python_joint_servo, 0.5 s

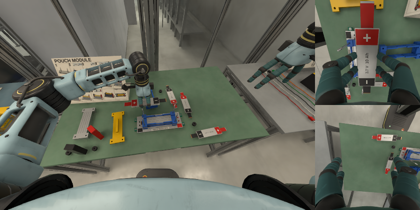R joints 91 73 -65 90 -90 115 92, 449 -440 340, 0 0 -100, -25 97 0, 112, tips 19 -66 131, 19 66 131, -19 66 131, -19 -66 131. L joints 80 27 -82 96 -99 95 75, 469 66 174, 0 1 -100, 99 13 0, 40, tips 19 27 130, 19 -30 131, -19 -30 131, -19 27 131. Torso joints 780. Base. Head 0 54. Camera 127 -2 620, 58 0 -82, 0 -100 0
right.servo_j([1.580, 1.275, -1.135, 1.567, -1.574, 2.012, 1.611])
right.gripper.move(0.112)
right.move_thumb(0.019, -0.066, 0.131)
right.move_index(0.019, 0.066, 0.131)
right.move_middle(-0.019, 0.066, 0.131)
right.move_ring(-0.019, -0.066, 0.131)
left.servo_j([1.390, 0.474, -1.425, 1.670, -1.729, 1.652, 1.310])
left.gripper.move(0.040)
left.move_thumb(0.019, 0.027, 0.130)
left.move_index(0.019, -0.030, 0.131)
left.move_middle(-0.019, -0.030, 0.131)
left.move_ring(-0.019, 0.027, 0.131)
torso.move(0.780)
base.move(0.000, 0.000, 0.000)
head.move(0.002, 0.950)

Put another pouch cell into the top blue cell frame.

right.servo_j([1.580, 1.275, -1.135, 1.569, -1.573, 2.013, 1.613])
left.servo_j([1.367, 0.295, -1.458, 1.648, -1.763, 1.638, 1.467])
left.gripper.move(0.026)
left.move_thumb(0.019, 0.014, 0.127)
left.move_index(0.019, -0.010, 0.126)
left.move_middle(-0.019, -0.009, 0.125)
left.move_ring(-0.019, 0.007, 0.125)
